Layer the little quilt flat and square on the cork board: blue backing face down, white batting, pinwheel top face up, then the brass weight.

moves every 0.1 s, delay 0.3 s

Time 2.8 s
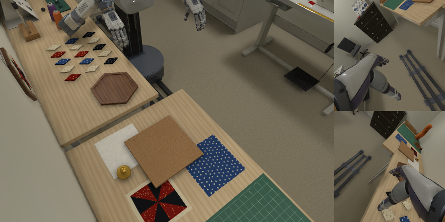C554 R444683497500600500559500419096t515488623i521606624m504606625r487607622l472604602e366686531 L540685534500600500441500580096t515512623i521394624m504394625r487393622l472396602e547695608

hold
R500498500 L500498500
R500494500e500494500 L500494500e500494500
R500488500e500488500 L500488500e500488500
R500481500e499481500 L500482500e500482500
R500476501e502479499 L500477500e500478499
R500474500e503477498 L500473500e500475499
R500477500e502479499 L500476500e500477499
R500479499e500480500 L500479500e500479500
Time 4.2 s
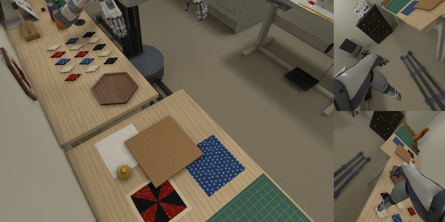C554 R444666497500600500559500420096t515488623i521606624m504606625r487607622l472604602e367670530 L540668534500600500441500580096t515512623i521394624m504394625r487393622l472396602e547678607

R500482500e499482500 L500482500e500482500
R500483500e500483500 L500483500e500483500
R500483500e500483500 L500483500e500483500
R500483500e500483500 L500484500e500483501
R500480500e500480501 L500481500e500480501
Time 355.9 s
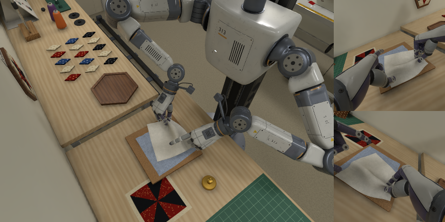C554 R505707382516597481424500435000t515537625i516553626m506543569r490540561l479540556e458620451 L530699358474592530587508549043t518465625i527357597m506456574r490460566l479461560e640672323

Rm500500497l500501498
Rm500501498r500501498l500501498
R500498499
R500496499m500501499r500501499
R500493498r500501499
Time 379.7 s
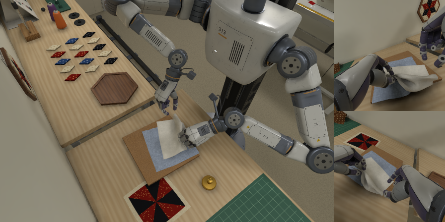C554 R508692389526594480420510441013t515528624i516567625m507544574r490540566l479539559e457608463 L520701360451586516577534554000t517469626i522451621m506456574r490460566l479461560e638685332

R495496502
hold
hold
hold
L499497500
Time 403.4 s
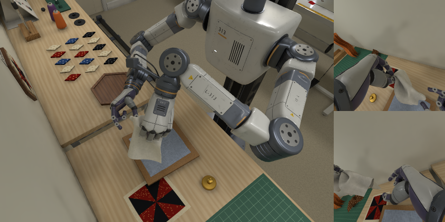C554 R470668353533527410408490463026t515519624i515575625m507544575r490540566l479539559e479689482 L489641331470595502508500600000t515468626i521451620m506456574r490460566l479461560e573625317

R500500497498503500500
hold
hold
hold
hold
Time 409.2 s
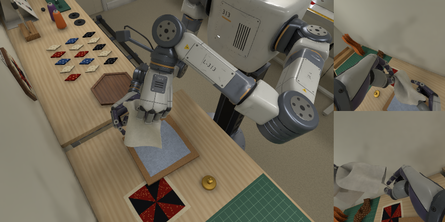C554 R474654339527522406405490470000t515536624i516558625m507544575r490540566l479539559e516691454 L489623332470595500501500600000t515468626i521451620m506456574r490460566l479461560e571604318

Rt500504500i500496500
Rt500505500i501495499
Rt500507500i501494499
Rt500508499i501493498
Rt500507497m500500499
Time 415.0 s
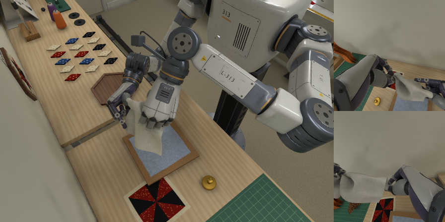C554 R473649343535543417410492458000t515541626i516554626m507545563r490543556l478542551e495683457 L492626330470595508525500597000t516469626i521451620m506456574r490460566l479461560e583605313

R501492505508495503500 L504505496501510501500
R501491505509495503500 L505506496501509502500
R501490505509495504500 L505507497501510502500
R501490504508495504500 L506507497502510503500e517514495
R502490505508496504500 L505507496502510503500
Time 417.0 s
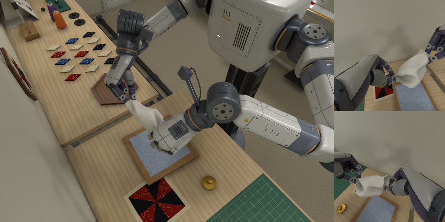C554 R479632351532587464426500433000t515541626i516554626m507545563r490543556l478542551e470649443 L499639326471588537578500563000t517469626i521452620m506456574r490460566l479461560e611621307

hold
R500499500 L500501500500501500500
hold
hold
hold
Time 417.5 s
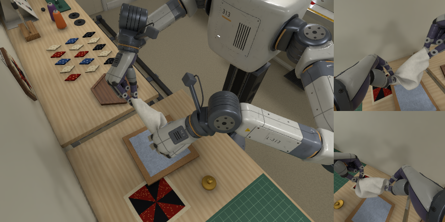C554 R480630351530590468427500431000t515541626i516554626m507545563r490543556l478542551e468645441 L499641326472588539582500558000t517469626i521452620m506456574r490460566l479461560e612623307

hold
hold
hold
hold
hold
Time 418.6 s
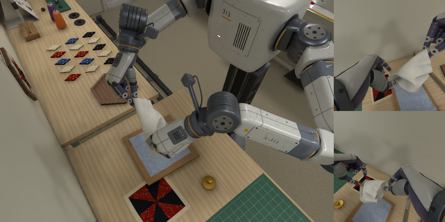C554 R480630351530590468427500431000t515541626i516554626m507545563r490543556l478542551e468645441 L499642327472588539582500558031t514483624i514418626m506456574r490460566l479461560e611624307

hold
Lt500499500
Li500501500
L500501500
hold
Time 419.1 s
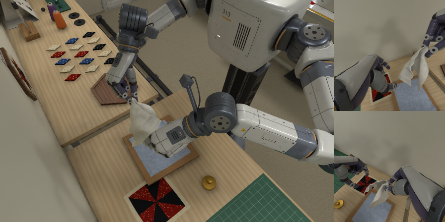C554 R480630351530590468427500431000t515541626i516554626m507545563r490543556l478542551e468645441 L498644327472588539582500558031t515485625i515422626m506456574r490460566l479461560e611624308

hold
hold
hold
hold
L503496497
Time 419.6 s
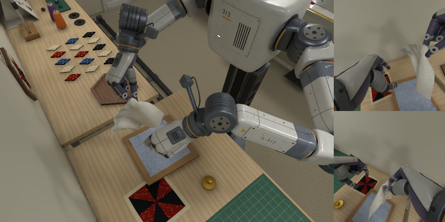C554 R480630351530590468427500431000t515541626i516554626m507545563r490543556l478542551e468645441 L498644327472588539582500558030t515484625i515422626m506456574r490460566l479461560e611624308

L505493494501500501500
L510490489502500502500
L513490485504500502500
L515491483504500503500
L516493483505500504500
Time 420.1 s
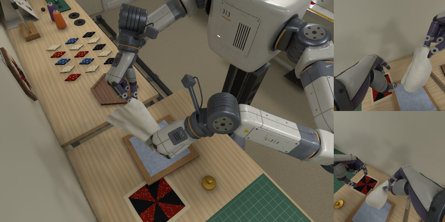C554 R480630351530590468427500431000t515541626i516554626m507545563r490543556l478542551e468645441 L501641325471587541582500558030t515484625i515422626m506456574r490460566l479461560e613624307

L515497485505500504500
L514498486505500503500
L511499490504500502500
L508499493504500502500
L505500497
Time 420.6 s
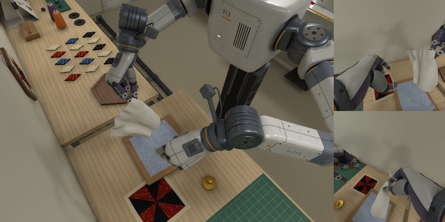C554 R480630351530590468427500431000t515541626i516554626m507545563r490543556l478542551e468645441 L508638317466581547582500558030t515484625i515422626m506456574r490460566l479461560e623624308

hold
L500500500
hold
hold
hold
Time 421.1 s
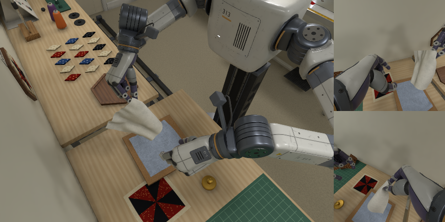C554 R480630351530590468427500431000t515541626i516554626m507545563r490543556l478542551e468645441 L509638316465580550582500558030t515484625i515422626m506456574r490460566l479461560e626625308

hold
hold
hold
hold
hold
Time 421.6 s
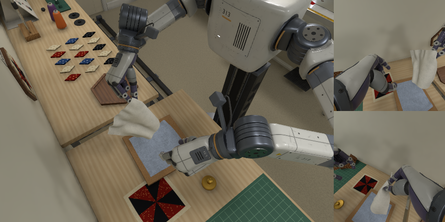C554 R480630351530590468427500431000t515541626i516554626m507545563r490543556l478542551e468645441 L509638316465580550582500558030t515484625i515422626m506456574r490460566l479461560e626625308

hold
hold
hold
hold
hold
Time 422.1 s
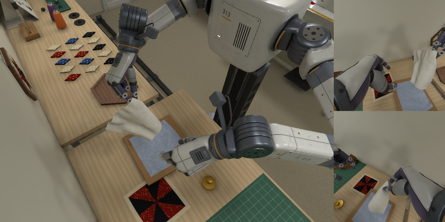C554 R480630351530590468427500431000t515541626i516554626m507545563r490543556l478542551e468645441 L509638316465580550582500558030t515484625i515422626m506456574r490460566l479461560e626625308

hold
hold
hold
hold
hold
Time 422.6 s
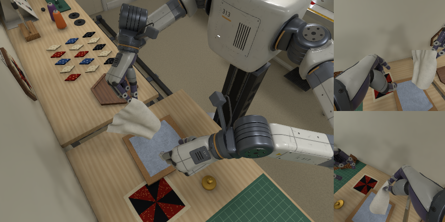C554 R480630351530590468427500431000t515541626i516554626m507545563r490543556l478542551e468645441 L509638316465580550582500558030t515484625i515422626m506456574r490460566l479461560e626625308

R501500501500498500500 L499499500500502500500t500498500i500503500
R501500501500496500500 L497499500501503500500t500496499i501505499l500500499
R501500502500494500500 L494498501502505500500t500499500i500502500
R501501503500492500500 L492499502503506500500t500499500
R502501504500490500500 L491498502503507500500
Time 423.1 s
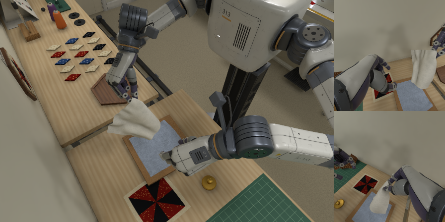C554 R480630351531590469430500429000t515541626i516554626m507545563r490543556l478542551e468645442 L509638316467579551583499556025t515481624i515426625m506456574r490460566l478461560e625625308

R502501504500490500500 L491498502503508500500
R502500504500490500500 L492498502503508499500
R502501504500490500500 L492499503503508499500
R502501504500490500500 L491500503503507499500
R502501504500490499500 L490500504503507500500
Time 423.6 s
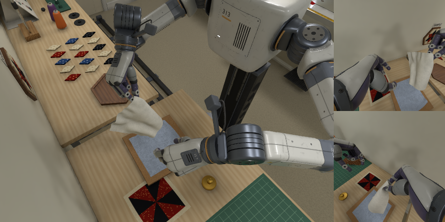C554 R481630353535590474441500420000t515541626i516554626m507545563r490543556l478542551e467645444 L505637318473577558589496546026t515482624i515425626m507456574r490460566l478461559e619626308

R502500504500490499500 L490500503502507500500
R502500504500490500500 L490499503502507500500e484499500
R502500503500490500500 L490499504503507500500
R502500503500490500500 L490500504503507500500
R502500503500490500500 L489501505503508499500
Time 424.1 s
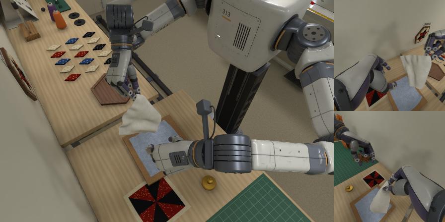C554 R482630355539590481455500411000t515541626i516554626m507545563r490543556l478542551e466645446 L501637319481574564594494534026t515482624i515425626m507456574r490460566l478461559e610627308

R502501504500490500500 L489501505503508499500
R502501504500490500500 L489501506503507499500
R501501504500491500500 L489501505503507500500
R502501504500490500500e502502498 L489501506503507500500
R502500504500490500500 L489502506503508500500
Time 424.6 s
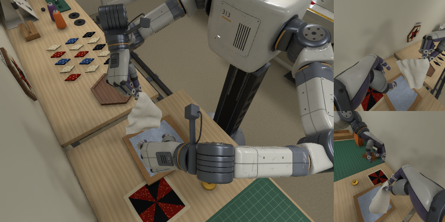C554 R484631357542590487471500404000t515541626i516554626m507545563r490543556l478542551e466645446 L496637322491571570597492522026t515482624i515425626m507456574r490460566l478461559e601627309

R503501503500490500500 L489502507502507500500
R502500503500490500500 L488502507502507500500
R502500503500490500500 L487502507503507500500
R502500503500490500500 L488503507503508499500
R502501503500491500500 L489503507503507499500
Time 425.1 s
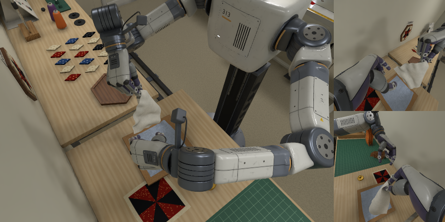C554 R485631359543590494487500401000t515541626i516554626m507545563r490543556l478542551e466645445 L491638325499568574599491509026t515482624i515425626m507456574r490460566l478461559e591628311

R501501502500492500500 L490503506502506500500
R501500502500494500500 L492502505502504500500
R501500501500496500500 L494502503501503500500
hold
hold
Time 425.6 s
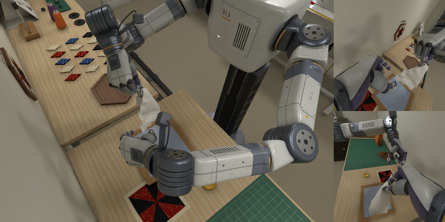C554 R485631361543590501502500400000t515541626i516554626m507545563r490543556l478542551e466644444 L486639328508564576599490497026t515482624i515425626m507456574r490460566l478461559e581628315

hold
hold
hold
hold
hold
hold
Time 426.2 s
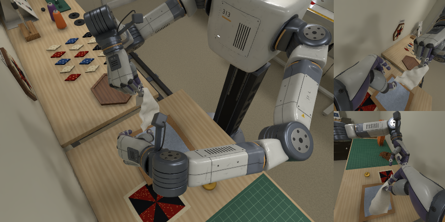C554 R486631361543590501503500400000t515541626i516554626m507545563r490543556l478542551e466644444 L485639329509564576599490496026t515482624i515425626m507456574r490460566l478461559e580628315

hold
hold
hold
hold
hold
hold
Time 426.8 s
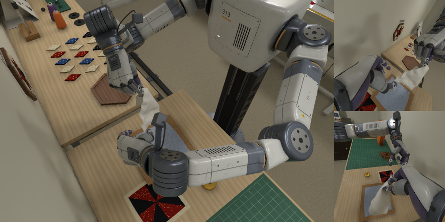C554 R485631361543590501503500400000t515541626i516554626m507545563r490543556l478542551e466644444 L485639329509564576599490496026t515482624i515425626m507456574r490460566l478461559e580628315

hold
hold
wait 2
L501503502500497499500
L503507504500493499500
L505514506500490499500
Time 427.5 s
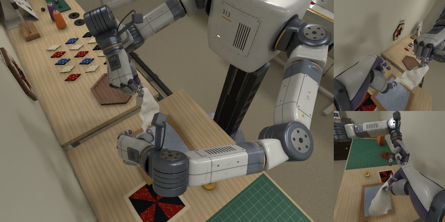C554 R485631361543590501503500400000t515541626i516554626m507545563r490543556l478542551e466644444 L485639329509564576599490497026t515482624i515425626m507456574r490460566l478461559e580628315

L506517509500489499500e527511493
L505517512500491499500
L503514513
L501513513500498500500
L500511511
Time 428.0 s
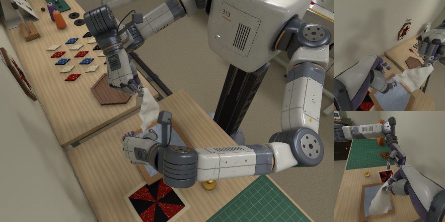C554 R486631361543590501503500400000t515541626i516554626m507545563r490543556l478542551e466644444 L487645332499564577599488511026t515482624i515425626m507456574r490460566l478461559e590632313

L500509509
L499506507
L499503504
hold
hold
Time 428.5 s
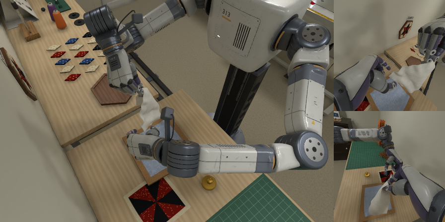C554 R485631361543590501503500400000t515541626i516554626m507545563r490543556l478542551e466644444 L487650337498564577598488513026t515482624i515425626m507456574r490460566l478461559e592635313

hold
hold
hold
hold
L499499500t500495500i500506500
L498499500
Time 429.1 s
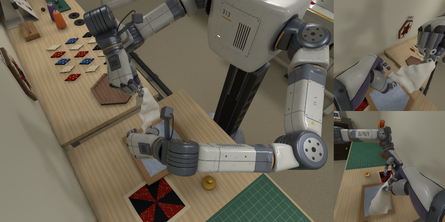C554 R485631361543590501503500400000t515541626i516554626m507545563r490543556l478542551e466644444 L487650338498564577599488512026t515481624i515425626m507456574r490460566l478461559e592635313

Lt500495500i500507500
Lt500496500i500507500
Lt499496500i500507500
Lt500496500i501507500
Lt500495500i501507500
Lt500495500i501507500
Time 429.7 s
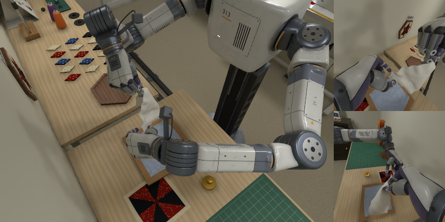C554 R485631361543590501503500400000t515541626i516554626m507545563r490543556l478542551e466644444 L486650338498564577599488512014t515475624i515435626m507456574r490460566l478461559e591635313

Lt500495500i501507500
Lt500495500i501507500
Lt500495500i501506499
Lt500495500i500504499
Lt500495500i501504499
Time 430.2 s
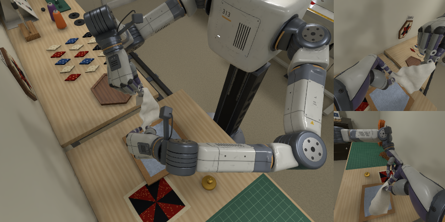C554 R485631361543590501503500400000t515541626i516554626m507545563r490543556l478542551e466644444 L486650338498564577599488512000t515466625i517447626m507456574r490460566l478461559e591635313

Lt500493500
Lt500492499
Lt500492498i500506498
Lt501487495i501512495m500500497r500500498l501500498
Lt502482493i503518493r500500497
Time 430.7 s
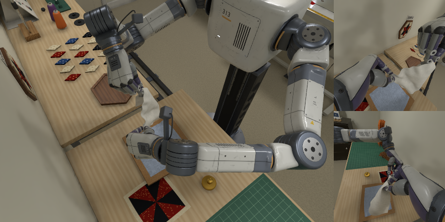C554 R485631361543590501503500400000t515541626i516554626m507545563r490543556l478542551e466644444 L486650338498564577599488512000t515464626i517448626m507456574r490460566l478461559e591635313

Lt502481493m500500497r500500497l501499497
Lm500500497r500500497
Lm500500497r500500497l501500498
Lm500500497r500500497l500500498
Lm500500497r500500497l500500498
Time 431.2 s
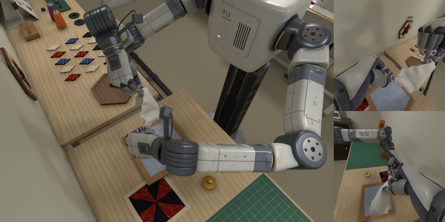C554 R485631361543590501503500400000t515541626i516554626m507545563r490543556l478542551e466644444 L486650338498564577598488512000t514464625i517449625m507456570r490460562l479460556e591635313

Lm500500497r500499497l500500498
Lm500500497l500499498
Lm500500497r500499498l500499498
Lr500499498
Lm500499498l500499499
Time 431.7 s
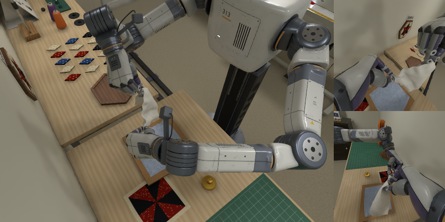C554 R485631361543590501503500400000t515541626i516554626m507545563r490543556l478542551e466644444 L486650338498564577599488512000t515464625i517449625m507456565r490459558l479460553e591635313

Lr500499499
Lr499498499
hold
hold
hold
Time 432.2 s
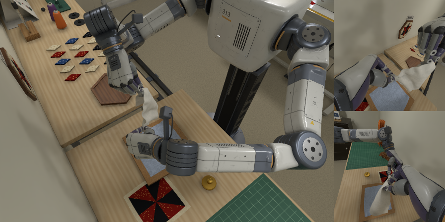C554 R485631361543590501503500400000t515541626i516554626m507545563r490543556l478542551e466644444 L486650338498564577599488512000t515464625i517449625m507455563r490458556l478458551e591635313

hold
hold
hold
hold
hold
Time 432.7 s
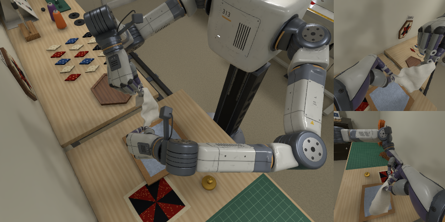C554 R485631361543590501503500400000t515541626i516554626m507545563r490543556l478542551e466644444 L486650338498564577599488512000t514464625i517449625m507455562r490457556l478458551e591635313

hold
hold
hold
hold
hold
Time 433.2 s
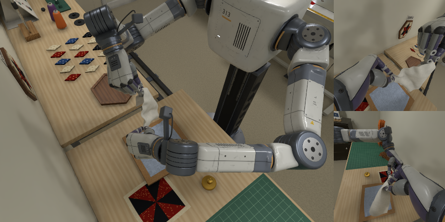C554 R485631361543590501503500400000t515541626i516554626m507545563r490543556l478542551e466644444 L486650338498564577599488512000t514464625i517449625m507455562r490457556l478458551e591635313

hold
hold
hold
hold
hold
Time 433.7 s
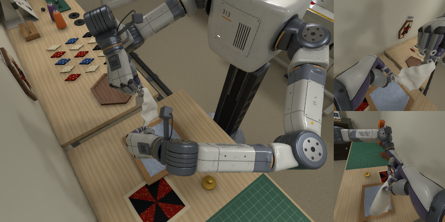C554 R485631361543590501503500400000t515541626i516554626m507545563r490543556l478542551e466644444 L486650338498564577599488512000t514464625i517449625m507455562r490457556l478458551e591635313

hold
hold
hold
hold
hold
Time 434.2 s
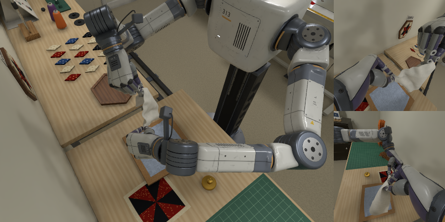C554 R485631361543590501503500400000t515541626i516554626m507545563r490543556l478542551e466644444 L486650338498564577599488512000t514464625i517449625m507455562r490457556l478458551e591635313

hold
hold
hold
hold
hold
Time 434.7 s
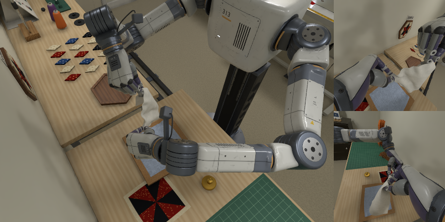C554 R485631361543590501503500400000t515541626i516554626m507545563r490543556l478542551e466644444 L486650338498564577599488512000t514464625i517449625m507455562r490457556l478458551e591635313

hold
hold
hold
hold
hold
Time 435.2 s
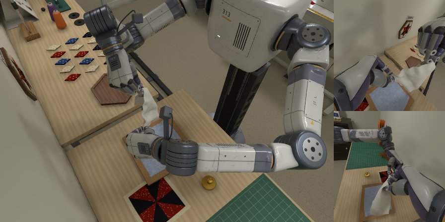C554 R485631361543590501503500400000t515541626i516554626m507545563r490543556l478542551e466644444 L486650338498564577599488512000t514464625i517450625m507455562r490457556l478458551e591635313

hold
hold
hold
hold
hold
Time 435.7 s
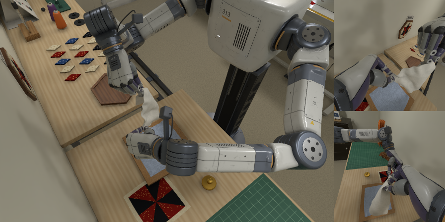C554 R485631361543590501503500400000t515541626i516554626m507545563r490543556l478542551e466644444 L486650338498564577599488512000t514464625i517450625m507455562r490457556l478458551e591635313

hold
hold
hold
hold
hold
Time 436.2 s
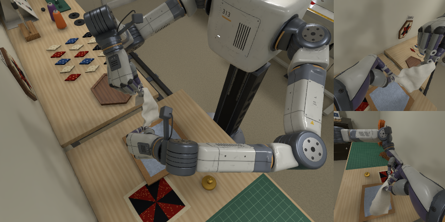C554 R485631361543590501503500400000t515541626i516554626m507545563r490543556l478542551e466644444 L486650338498564577599488512000t514464625i517450625m507455562r490457556l478458551e591635313

hold
hold
hold
hold
hold
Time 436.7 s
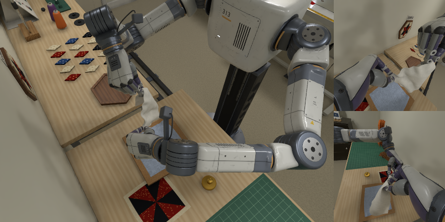C554 R485631361543590501503500400000t515541626i516554626m507545563r490543556l478542551e466644444 L486650338498564577599488512000t514464625i517450625m507455562r490457556l478458551e591635313

hold
hold
hold
hold
hold
